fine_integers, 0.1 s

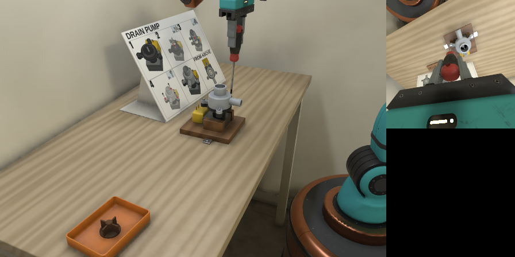R 527 32 260, 0 0 -100, 46 89 0, 32. Camera 508 1040 526, 12 -87 -48, -99 -13 0
52688,3210,26048,-7356,-30517,66,3179

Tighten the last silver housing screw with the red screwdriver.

52644,2798,26144,2708,-31279,75,2177
